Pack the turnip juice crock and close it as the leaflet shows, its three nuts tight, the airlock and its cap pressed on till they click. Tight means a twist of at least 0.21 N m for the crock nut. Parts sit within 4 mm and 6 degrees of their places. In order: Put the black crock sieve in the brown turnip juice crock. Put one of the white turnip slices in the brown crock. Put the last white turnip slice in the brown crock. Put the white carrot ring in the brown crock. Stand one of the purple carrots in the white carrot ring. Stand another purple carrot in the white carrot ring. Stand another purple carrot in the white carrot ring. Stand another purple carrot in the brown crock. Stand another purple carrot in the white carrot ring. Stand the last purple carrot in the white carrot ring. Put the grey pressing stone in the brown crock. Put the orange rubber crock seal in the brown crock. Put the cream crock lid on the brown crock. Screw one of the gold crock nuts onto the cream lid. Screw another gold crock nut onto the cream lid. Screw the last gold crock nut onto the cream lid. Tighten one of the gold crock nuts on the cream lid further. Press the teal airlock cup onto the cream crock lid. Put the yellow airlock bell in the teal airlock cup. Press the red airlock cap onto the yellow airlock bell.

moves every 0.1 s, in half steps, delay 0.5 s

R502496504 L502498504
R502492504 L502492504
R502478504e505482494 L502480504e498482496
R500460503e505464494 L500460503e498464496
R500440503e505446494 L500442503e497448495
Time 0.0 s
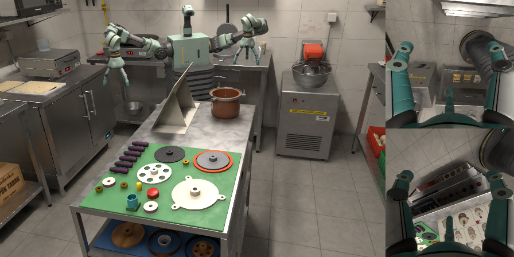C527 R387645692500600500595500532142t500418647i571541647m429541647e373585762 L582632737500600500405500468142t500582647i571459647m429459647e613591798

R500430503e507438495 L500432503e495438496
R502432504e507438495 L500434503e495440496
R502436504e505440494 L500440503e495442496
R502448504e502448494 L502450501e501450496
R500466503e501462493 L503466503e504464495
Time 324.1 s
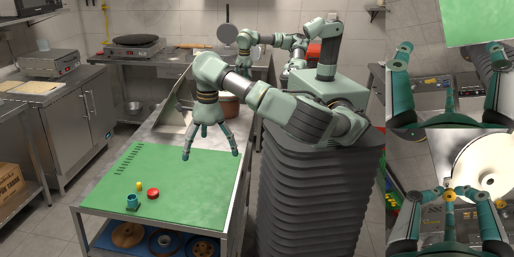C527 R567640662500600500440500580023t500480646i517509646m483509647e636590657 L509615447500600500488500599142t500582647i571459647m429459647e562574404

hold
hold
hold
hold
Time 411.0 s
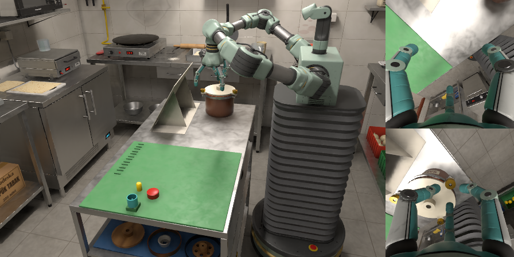C527 R540638700501600501600499504044t500470647i526515647m474515647e604568727 L521617595498600503549498587131t500574647i563464647m437464647e549575530

L530514564505548509500t500497500
L529514565505550509500t500497500i496502500m504502500
L528514564505550509500t500497500i496502500m504502500
L528514564505548509500t500497500i496502500m504502500
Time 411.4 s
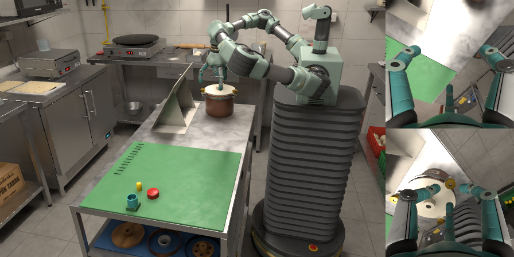C527 R540638700501600501600499504044t500470647i526515647m474515647e604568727 L525620606495600507572498570121t500570647i559466647m441466647e546576535

L528514564504548511500t500496500i496502500m504502500
L529512563504548511500t500496500i496502500m504502500
L529512563503548513500t500496500i496503500m504503500
L529514563503548513500t500497500i496503500m504503500
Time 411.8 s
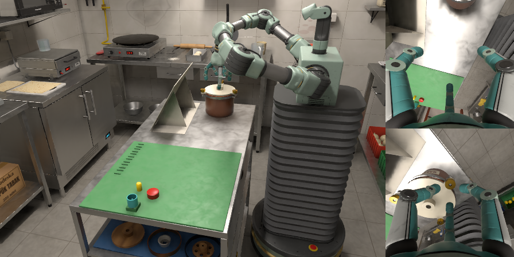C527 R540638700501600500600499504044t500470647i526515647m474515647e604568727 L529622617493599511588501548112t500566647i555468647m445468647e544577541

L527514561503548513500t500496500i496503500m504503500
L526514563503548513500t500496500i496502500m504502500
L526512563503548513500t500496500i496502500m504502500e494514552
L526510563501548514500t500496500i496502500m504502500e495514553
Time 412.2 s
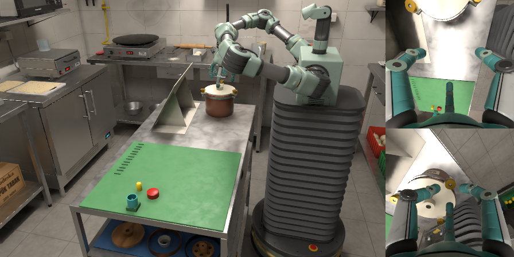C527 R540639700501600500600499504044t500470647i526515647m474515647e604568727 L533625628491598515597506522102t500561647i550471647m450471647e542578549

L527510561501548514500t500496500i496502500m504502500
L527512561502548517500t500497500i496503500m504502500
L527514561502548517500t500496500i496503500m504503500
L529518563502548517500t500496500i496503500m504503500
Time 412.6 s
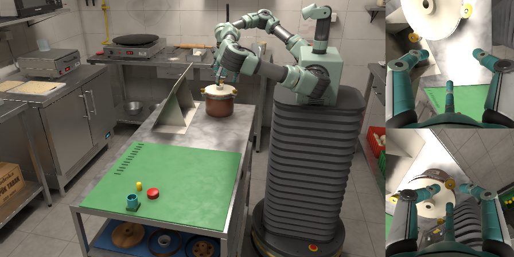C527 R540639700501600500600499504044t500470647i526515647m474515647e604568727 L537628639488598519599513495092t500557647i545474647m455474647e541579557

L530520561500548516500t500495500i496502500m504503500
L529520560499546517500t500495500i495502500m505502500
L526520557499544517500t500495500i495502500m505502500
L524522556501536514500t500495500i495503500m505502500
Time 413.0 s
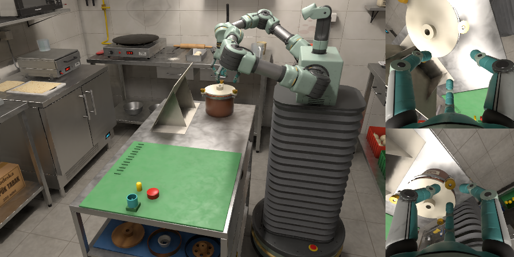C527 R540639700501600500600499504044t500470647i526515647m474515647e604568727 L541630650486596523592521468082t500552647i541476647m459476647e541580566

L525524552501524508500t500495500i495503500m505503500
L525530552501514506500t500495500i495503500m505503500
L525534552500506503500t500495500i495503500m505503500
L523538550t500494500i495503500m505503500
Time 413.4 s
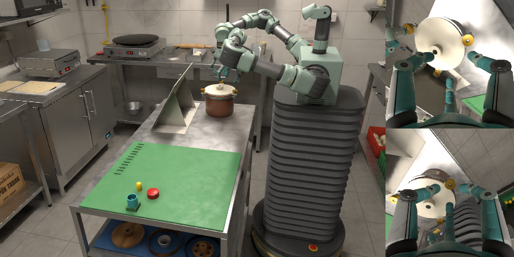C527 R540639700501600500600499504044t500470647i526515647m474515647e604568727 L545633660483595526578529445070t500546647i536479647m464479647e542581575

L523538547t500494500i495503500m505503500
L521534543t500494500i495503500m505503500
L518528538t500494500i495503500m505503500
L512518523t500494500i495503500m505503500
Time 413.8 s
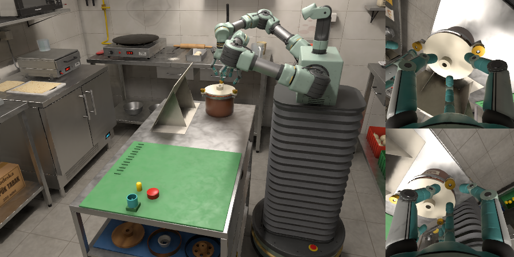C527 R540639700501600500600499504044t500470647i526515647m474515647e604568727 L548638670482594529568533434057t500540647i530482647m470482647e543582583

Lt500494500i495503500m505503500
Lt500494500i495503500m505503500
Lt500494500i495503500m505503500
Lt500494500i495503500m505503500
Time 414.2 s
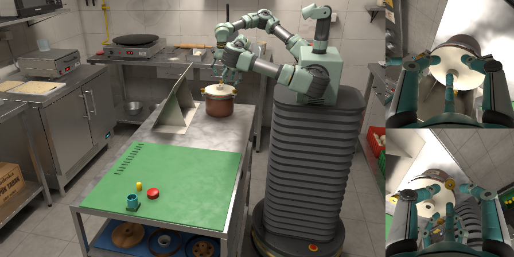C527 R540639700501600500600499504044t500470647i526515647m474515647e604568727 L552644678482594528568533434044t500533647i524486647m476486647e545586592

Lt500494500i495503500m505503500
Lt500494500i495503500m505503500
Lt500494500i495503500m505503500
L502494494t500494500i495503500m505503500
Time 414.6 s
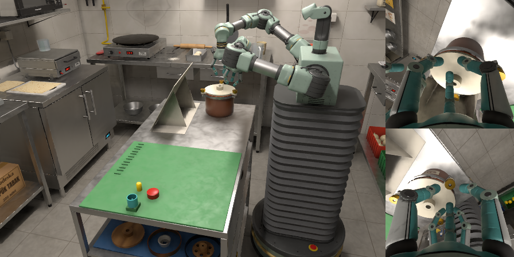C527 R540639700501600500600499504044t500470647i526515647m474515647e604568727 L553646681482594529568533434029t500525647i519489647m481489647e546587596

Lt500494500i495503500m505503500
Lt500494499i494503499m505503499
L503496497t500494499i494503499m506504499
Lt500495500
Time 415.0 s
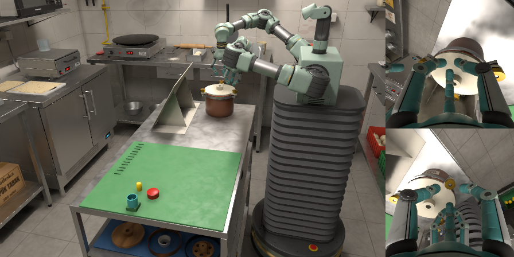C527 R540639700501600500600499504044t500470647i526515647m474515647e604568727 L553646681482594529568533434016t500517647i513492647m487492647e545588596

Lt500496500
Lt500497499i495503498m505503498
L503502497t500488493i483510489m517510489
L501510496t500478486i471517477m529517477
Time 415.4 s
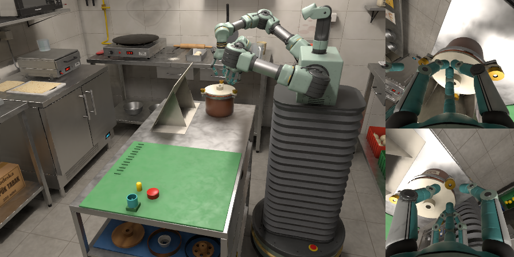C527 R540639700501600500600499504044t500470647i526515647m474515647e604568727 L553646680482594529568533434002t500510646i507496647m493496647e545587595

L501520496t500472480i465520466m535520466
L501524496e493528499
L501522496i466519467m534519467
hold
hold
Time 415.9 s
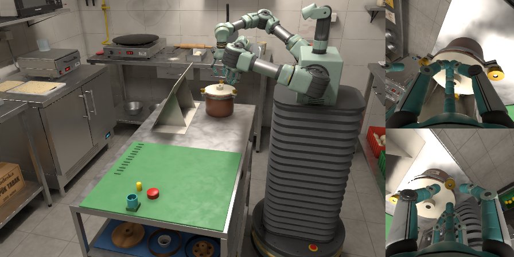C527 R540639700501600500600499504044t500470647i526515647m474515647e604568727 L553646680482594529568533434000t500507647i506497648m494497648e545587595

hold
hold
L501500498
L501506498
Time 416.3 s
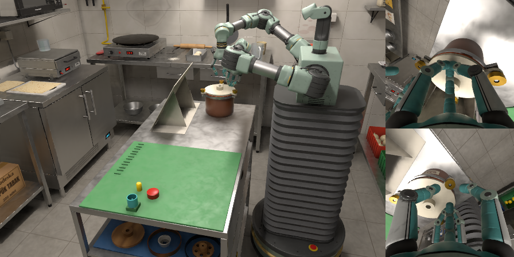C527 R540639700501600500600499504044t500470647i526515647m474515647e604568727 L553650680482594529568533434000t500506646i505497647m495497647e545590595

L501512498
L503514497t500475482
L500516497t500477483i468520468
L497518495t500483488
Lt500491493i492520485m524502481
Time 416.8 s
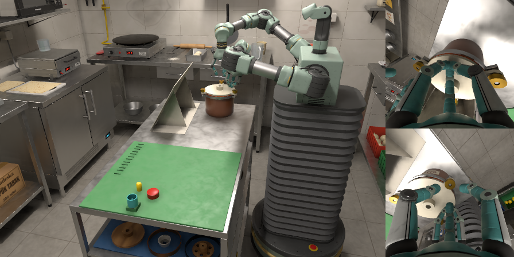C527 R540639700501600500600499504044t500470647i526515647m474515647e604568727 L553651680482594529568533434000t500506646i505497647m495497647e544591595

L499506494t500495496i499516493m518499487
L502506494t500515511i524502516m495483511
L504510495t500523516i531497520m489478515
L501514493i530498517
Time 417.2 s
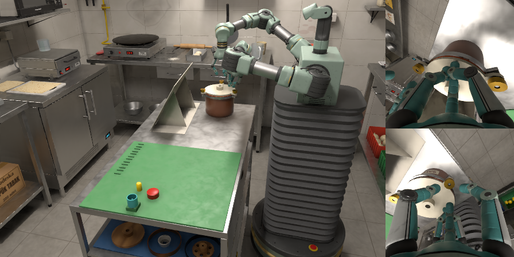C527 R540638700500600500600500504044t500470647i526515647m474515647e604568727 L553653680482594529567533434016t500490636i479496632m505515636e544592596

L489526488t500513506
hold
hold
hold
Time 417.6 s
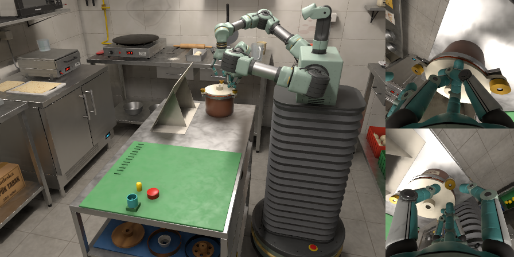C527 R540639700501600500600499504044t500470647i526515647m474515647e604568727 L554653681483594530568533434021t500486637i478498634m501519636e544593596

hold
Lt500487493i486508491m515507491
L501500496t500485492i482510488m518510488
L501506498t500485491i482511487m518511487
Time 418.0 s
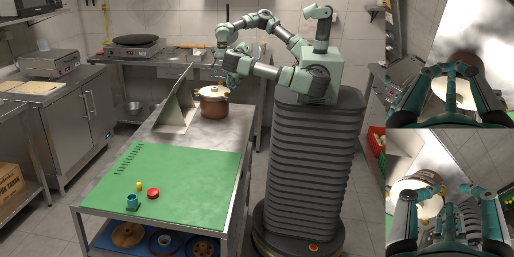C527 R540639700501600500600499504044t500470647i526515647m474515647e604568727 L553655681482594528568533434000t500506648i503495647m491499649e544594596

L501498498t500484490i480512485m520512485
L501492498t500486491i482510487m517510487
L500480497t500481488i477512482m522513482
L506472499t500479486i474514479m525515479
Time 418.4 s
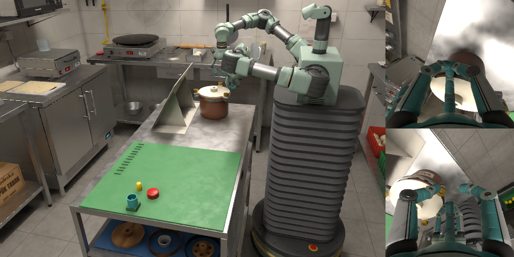C527 R540638700500600500600499504044t500470647i526515647m474515647e604568727 L553655680482594529568533434000t500505647i505497647m495497647e544594596

L507462501t500478486i473514478m526516478
L507450501
L506438499t500479487i474514479m524516479
L504436498t500481488i475513482m522514482
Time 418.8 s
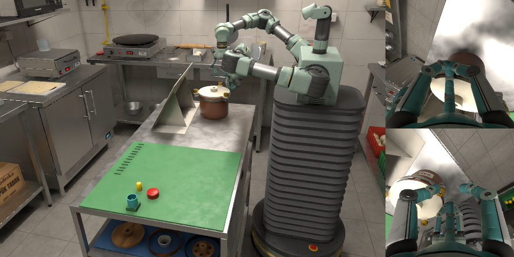C527 R540639700500600500600500504044t500470647i526515647m474515647e604568727 L553655680482594529568533434000t500505647i505498647m497497647e544594596

L503444497i476513482
L501462496
L501478496
Li475513482
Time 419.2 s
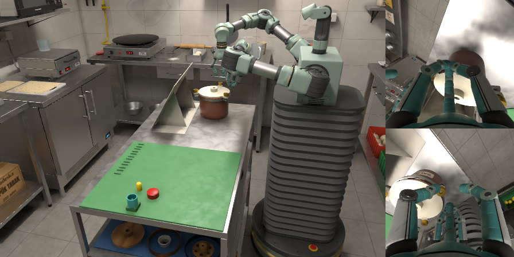C527 R540639700501600500600499504044t500470647i526515647m474515647e604568727 L553649681482594529568533434000t500506647i506498647m496496647e545591596

hold
hold
Li476513482
hold
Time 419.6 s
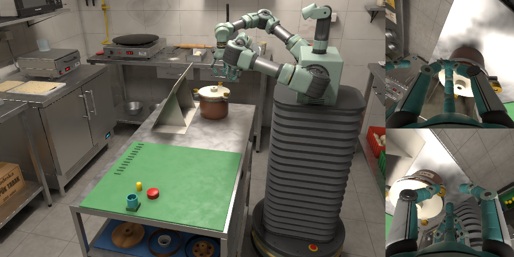C527 R540638700501600500600499504044t500470647i526515647m474515647e604568727 L554641681482594529568533434000t500506647i506498648m496496647e546585596

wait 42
L485494475
L468492453500498500500
L448490428503492497500
L441490421504482493500t500482489m521514483e469512418
L448490431506458484500t500493494i487506490m510508490e474522434
L463492454508436475500t500514499i510493498m488495498
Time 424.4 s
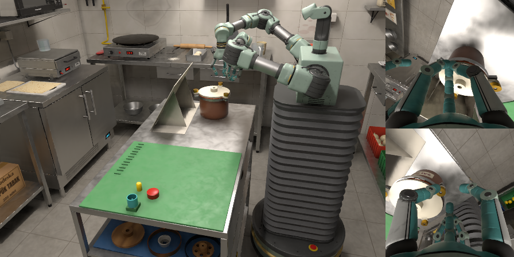C527 R540639700501600500600499504044t500470647i526515647m474515647e604568727 L554641680482594529568533434000t500506647i506498648m496496647e546584595

L475494474508418468500t500533501i525484500m476488500
L481494485509412466500t500528501i526483501m473485501
L481494485508410465500t500519500m479488501
L480494483508408465500
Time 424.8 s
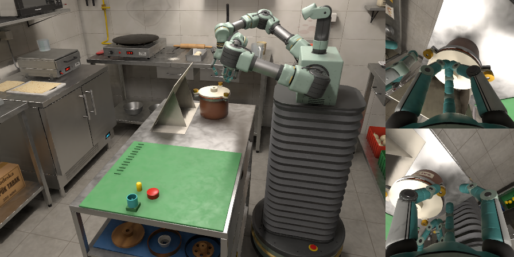C527 R540639700501600500600499504044t500470647i526515647m474515647e604568727 L546640670483594529572532439000t500506647i506498648m496496647e543584585

L478496482507408467500
L480496481505408468500
L480496483505408468500
L480494483503408468500
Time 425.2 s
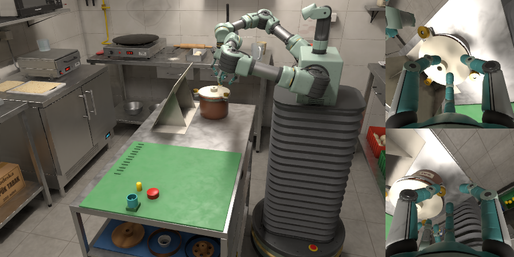C527 R540639700501600500600499504044t500470647i526515647m474515647e604568727 L541639665487595527596520478049t500535648i528484647m473485647e540588580

L480496483503408468500e494526501
L480496483500408469500
L480496483499406470500
L480496486499406470500
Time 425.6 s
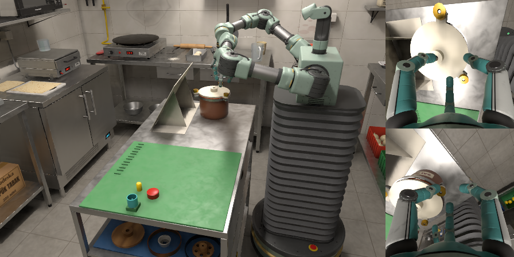C527 R540639700501600500600499504044t500470647i526515647m474515647e604568727 L537639663492596525595501530061t500539647i533481647m466481647e539591578

L481500495497406472500
L482504503497406472500
L484506516494408472500
L485510524493408474500
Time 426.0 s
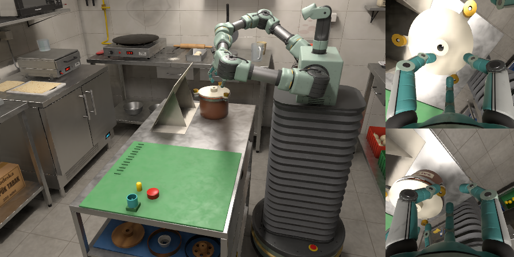C527 R540638700500600500600500504044t500470647i526515647m474515647e604568727 L534638660497597523566485573061t500539647i533481647m466481647e539594578

L486512530493408474500e511524550
L486512530492410475500e512524554
L488510524494424479500
L492506516494444485500
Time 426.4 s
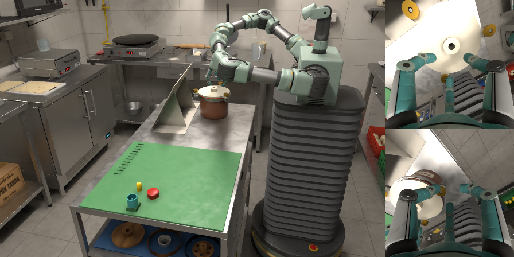C527 R540639700501600500600499504044t500470647i526515647m474515647e604568727 L531639660501598521516479596061t500539647i533481647m466481647e538596579

L497502510495462491500
L499498504497476495500
L502498501
hold
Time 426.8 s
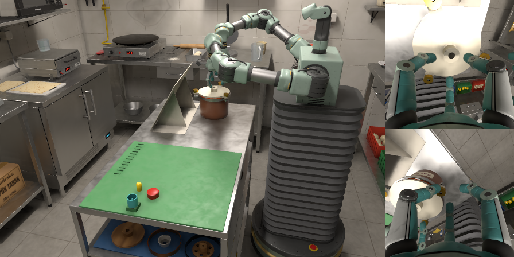C527 R540639700501600500600499504044t500470647i526515647m474515647e604568727 L528641665506598519463485592061t500539647i533481647m466481647e540599586

L501498498500498500500
hold
hold
hold
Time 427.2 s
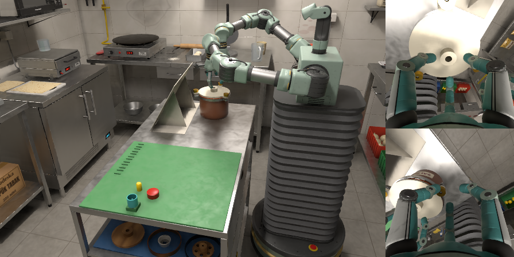C527 R540639700501600500600499504044t500470647i526515647m474515647e604568727 L527642667508598517443490581061t500539647i533481647m466481647e541600590

L503510497t500497499i498501499m502501499
L503522497t500492498i491505498m508505498
L503534497t500498500i498501500m502501500
L503534497t500493499i492505498m508505499
L503530497t500501501i502499501m499499501
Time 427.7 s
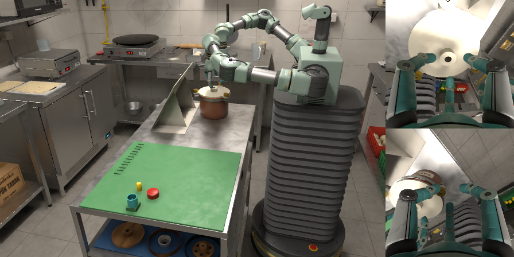C527 R540639700501600500600499504044t500470647i526515647m474515647e604568727 L527642667508598517442490581061t500539647i533481647m466481647e541600591

L503524497
L503514497
hold
Lt500501500
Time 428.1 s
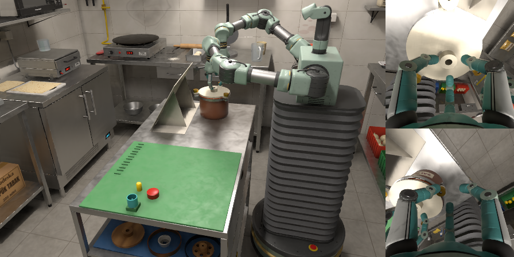C527 R540639700501600500600499504044t500470647i526515647m474515647e604568727 L527646668508598517442490581051t500534646i529483646m470483646e541602591

Lt500495500i497502500m503502500
Lt500488500i490506500m510506500
Lt500488500i490506500
Lt500494500i491505500m509505500
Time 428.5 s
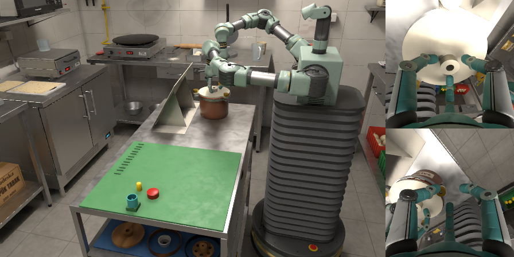C527 R540639700501600500600499504044t500470647i526515647m474515647e604568727 L527650667508598517442490581052t500534647i530483646m470483646e541606590

Lt500495499i496503500m504502500
Lt500495498i496502498m504502498
Lt500488496i489506495m512507495
L510502500501502498500t500484493i483510491m520511490
Lt500485493i484509491m523512489
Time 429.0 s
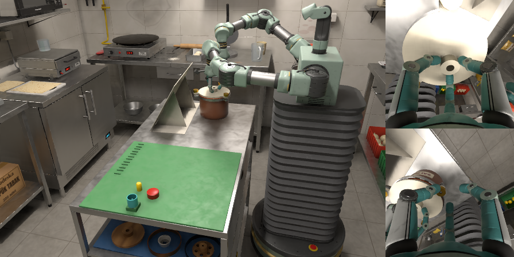C527 R540639700501600500600499504044t500470647i526515647m474515647e604568727 L527650668508598517442490581037t500526647i523487647m477487647e541606590

Li488507494
Lt500493498m517507493
Lt500499501i491504498m504501500
Lt500502502i493502499m499499503
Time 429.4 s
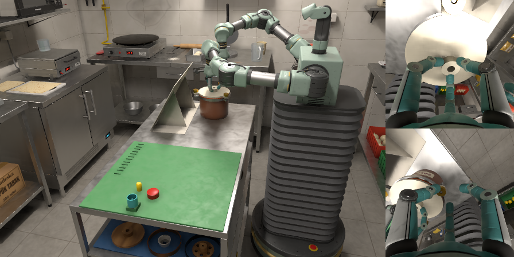C527 R540639700501600500600499504044t500470647i526515647m474515647e604568727 L526649667507598518441490580031t500522646i517490645m475488647e540605590

Lt500505503i496501501m497499504
Lt500506503i498500501m496499503
L506516508t500507503i499500501m495498503
Lt500506503i499499501m494497503
